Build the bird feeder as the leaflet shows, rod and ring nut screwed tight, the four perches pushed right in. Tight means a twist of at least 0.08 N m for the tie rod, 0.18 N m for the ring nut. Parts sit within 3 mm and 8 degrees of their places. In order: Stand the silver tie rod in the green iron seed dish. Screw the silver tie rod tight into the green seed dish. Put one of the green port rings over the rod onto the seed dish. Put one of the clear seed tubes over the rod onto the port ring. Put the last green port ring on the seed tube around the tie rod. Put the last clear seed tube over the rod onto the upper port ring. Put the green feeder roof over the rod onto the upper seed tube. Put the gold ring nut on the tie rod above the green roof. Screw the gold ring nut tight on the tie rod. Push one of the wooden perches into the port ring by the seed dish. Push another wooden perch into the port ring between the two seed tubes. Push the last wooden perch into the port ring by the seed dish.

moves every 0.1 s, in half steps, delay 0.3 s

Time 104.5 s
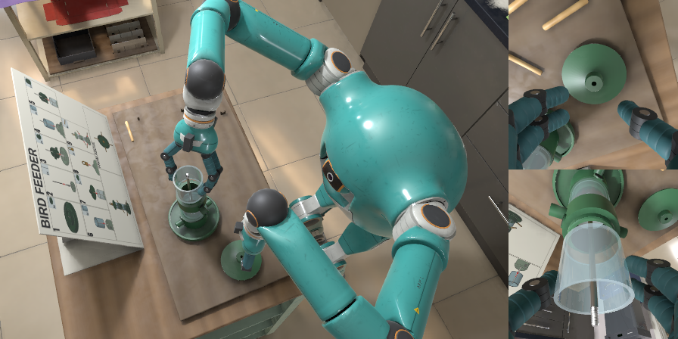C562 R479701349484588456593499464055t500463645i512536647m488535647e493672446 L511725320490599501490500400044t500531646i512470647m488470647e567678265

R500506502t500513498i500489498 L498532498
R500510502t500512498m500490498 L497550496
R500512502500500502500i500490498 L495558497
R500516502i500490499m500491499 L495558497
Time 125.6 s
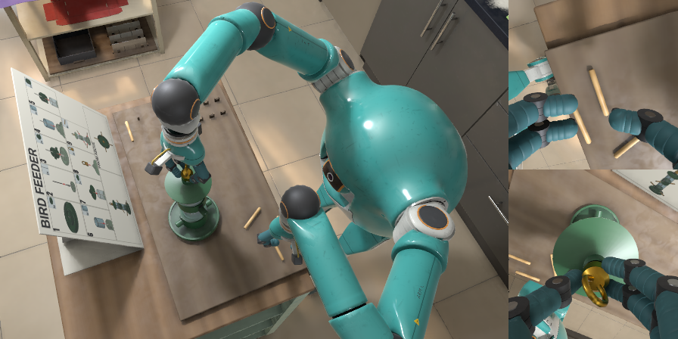C562 R479691348500600500435500576015t500483645i512516646m488515646e510652413 L534734326500600499400500491024t500521630i512480630m488480631e569685261

R500500500500532500500t500499500i500501500m500501500
R500500500500466500500t500498500i500502500m500502500
R500498500500410500500t500497500i500503500m500503500e492508502
R500498500498386500500t500496500i500504500m500504500
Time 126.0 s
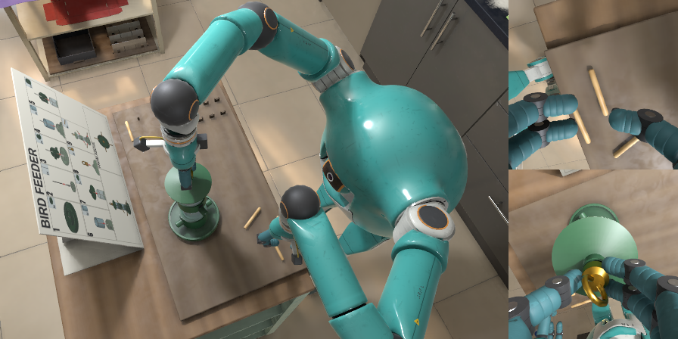C562 R479690348500600500495500600016t500482645i512516646m488516646e511651413 L534734326500600499400500491024t500521630i512480630m488480631e569685261

R502498500498382500500i500503500
R500500502500380502500e488514502
R500498502500380502500i500501500m500502500
R500498502498380500500t500499500i500501500m500502500e489512504
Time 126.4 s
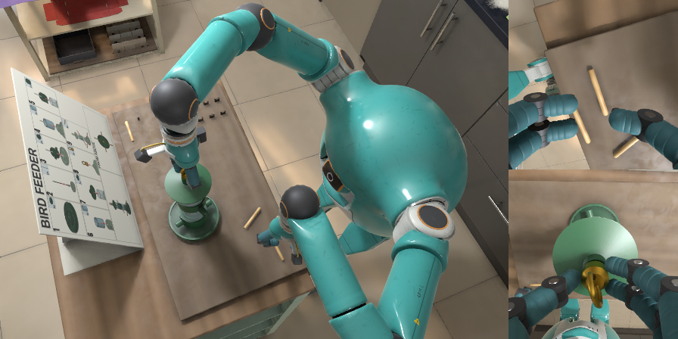C562 R479690348500600500437501577024t500478646i512520646m488519646e508654414 L534734326500600499400500491024t500521630i512480630m488480631e569684261

R498500502498380500500
R500500502500380500500i500501500
R500500500500380500500e491512496
R500500500500380500500
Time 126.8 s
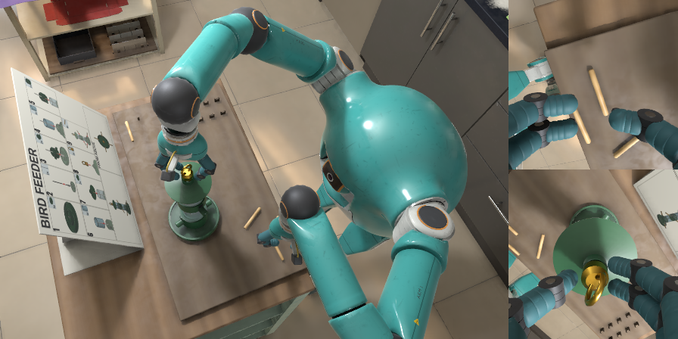C562 R479690348500600500401500511027t500477646i512521646m488521646e507656414 L534734326500600499400500491024t500521630i512480630m488480631e569685261

R500500500500380502500
R498502500498380500500e492510500
R498502500500380500500
R498500500500380500500
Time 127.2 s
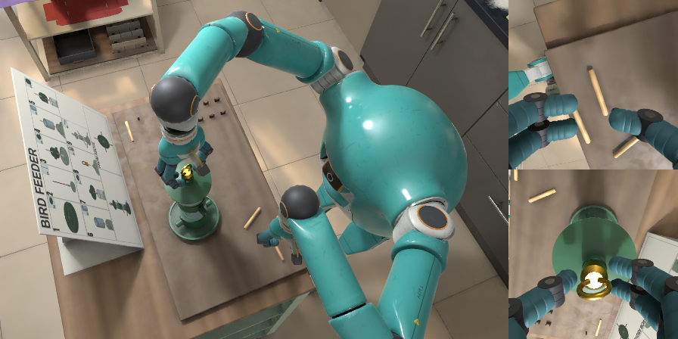C562 R479690349500600500437500422028t500477646i512522646m488522646e503660413 L534734326500600499400500491024t500521630i512480630m488480631e569685261

R500500498500380500500
R500500500498380500500e494508499
R500500500498380500500
R498500500498380502500e500500500
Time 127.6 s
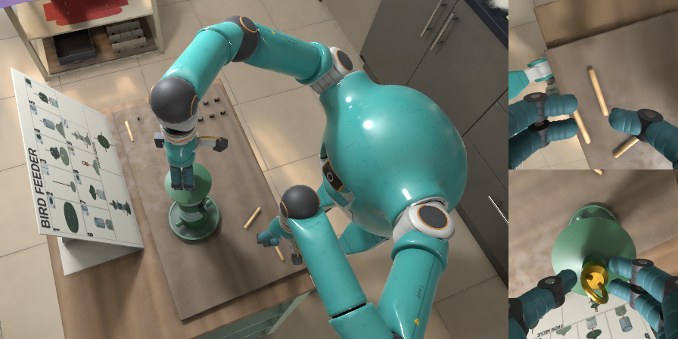C562 R479690349500600500510500400028t500477646i512522646m488522646e502661413 L534734326500600499400500491024t500521630i512480630m488480631e569685261

R498502498500380502500e504498497
R500498498500380502500
R502498498500380500500e502498498
R500502500500380500500e502496502
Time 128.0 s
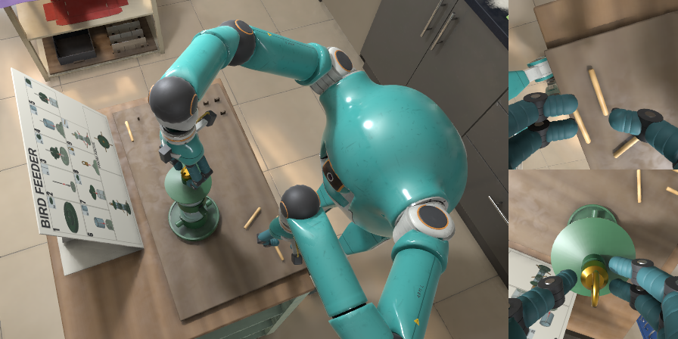C562 R478690349500600500589500454028t500477646i512522646m488522646e501663413 L534734326500600499400500491024t500521630i512480630m488480631e568685261

R500500500498380500500t500505500i500497500m500496500
R500502500498380500500i500496500
R500498498500388500500t500505500i500496500m500496500e499506496
R500500500500430500500t500505500i500496500m500495500
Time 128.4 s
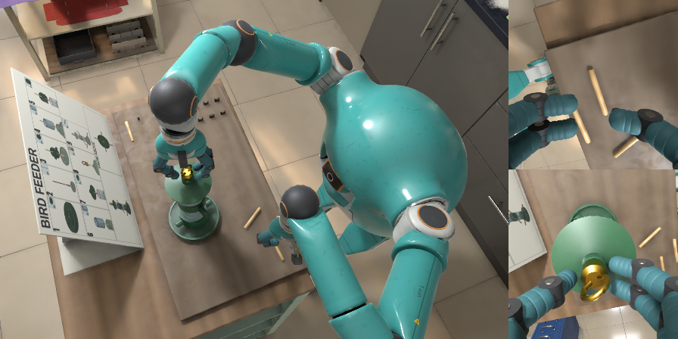C562 R478690348500600500595500530028t500477646i512522646m488522646e502662412 L534734326500600499400500491024t500521630i512480630m488480631e569684261

R502498500500474500500t500505500i500496500
Rt500501500i500496500m500501500
Rt500500499i500499500
R500500500500508500500t500508497i500497499m500495498
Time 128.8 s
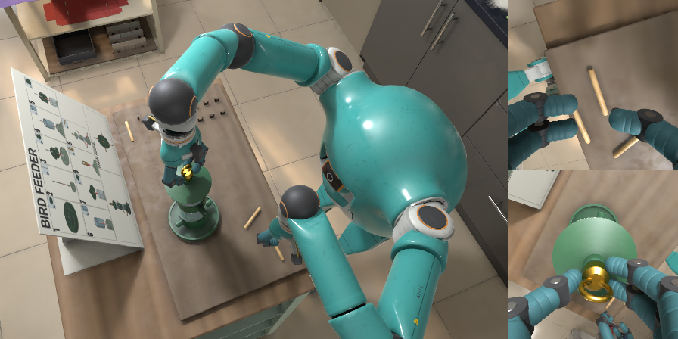C562 R478690348501600500550500587018t500482646i512518646m488517647e501664411 L534734326500600499400500491024t500521630i512480630m488480631e569685261

R500500502500548500500t500514495i500493497m500490497
R500500502500592500500
R502500502500614500500e506488507
R502498502500618500500t500513495i500492497m500491497
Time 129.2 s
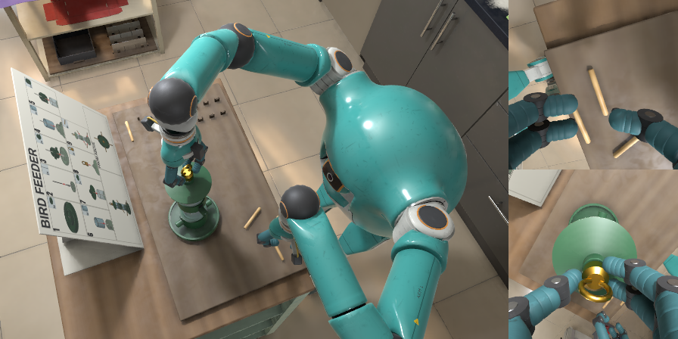C562 R478690348500600500554500584016t500483646i512516646m488517646e501664412 L534734326500600499400500491024t500521630i512480630m488480631e569685261

R502498502502618500500t500514494i500491497m500490497
R502500502502618498500t500516493m500489496e507488505
R504498501500620498500
R504498501500620500500e509484506
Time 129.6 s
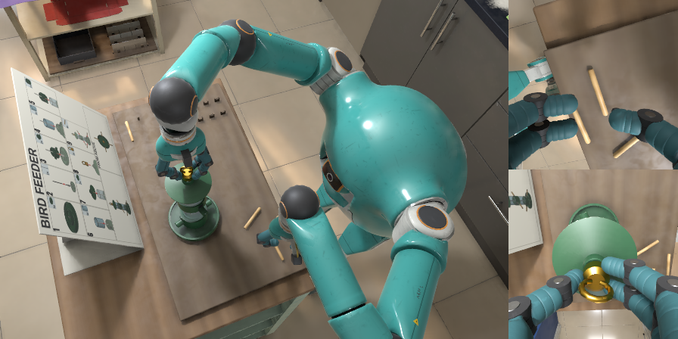C562 R478690349500600500599500517015t500484646i512515646m488516646e502662413 L534734326500600499400500491024t500521630i512480630m488480631e568685261

R504498499502618500500i500491496
R504498499502618500500e511486502
R504498499500618500500
R504498497500618500500e513484503
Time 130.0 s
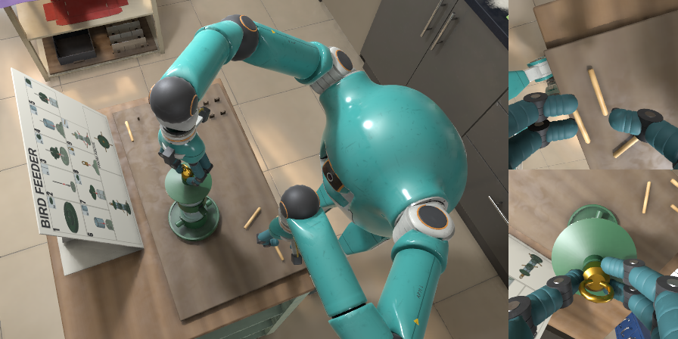C562 R478690349500600500576500435014t500484645i512515646m488516646e503659414 L533734326500600499400500491024t500521630i512480630m488480631e568685261

R504498497500620498500
R504498497500620498500e514486499
R502498498500618500500
R501498496502618500500e517484494
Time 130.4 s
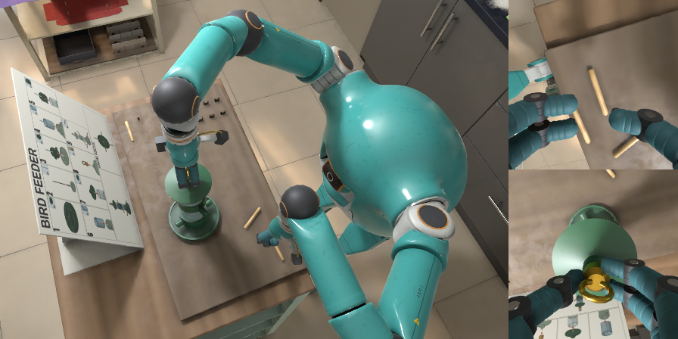C562 R479690349500600500499500400014t500484645i512515646m488516646e505656414 L533734326500600499400500491024t500521630i512480630m488480631e569684261

R501498496500618500500
R501498496500618500500
R500500498500620500500e515486495
R497498496500620500500
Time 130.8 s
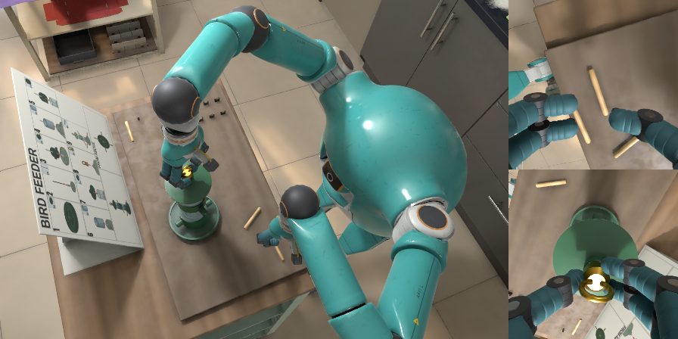C562 R479690349500600500422500437014t500484645i512515646m488516646e509653414 L534734326500600499400500491024t500521630i512480630m488480631e569684261

R498498498500618500500
R498498498500618498500
R498500498500618498500e498502498
R498500498502620500500
